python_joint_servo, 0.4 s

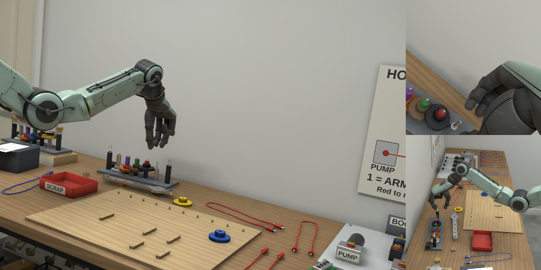R joints 17 50 66 14 -81 -22, 828 -165 145, -1 0 -100, 99 12 -1, 34, tips 19 29 149, 30 83 150, 8 83 150, -14 49 79. Torso joints 641. Base. Camera -389 -1023 439, 86 48 -17, 50 -86 12
arm.servo_j([0.304, 0.868, 1.147, 0.246, -1.422, -0.384])
arm.gripper.move(0.034)
arm.move_thumb(0.019, 0.029, 0.149)
arm.move_index(0.030, 0.083, 0.150)
arm.move_middle(0.008, 0.083, 0.150)
arm.move_ring(-0.014, 0.049, 0.079)
torso.move(0.641)
base.move(0.000, 0.000, 0.000)

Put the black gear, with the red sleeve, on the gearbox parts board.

arm.servo_j([0.244, 0.866, 1.088, 0.218, -1.346, -0.344])
arm.gripper.move(0.035)
arm.move_middle(0.008, 0.084, 0.150)
arm.move_ring(-0.013, 0.049, 0.080)
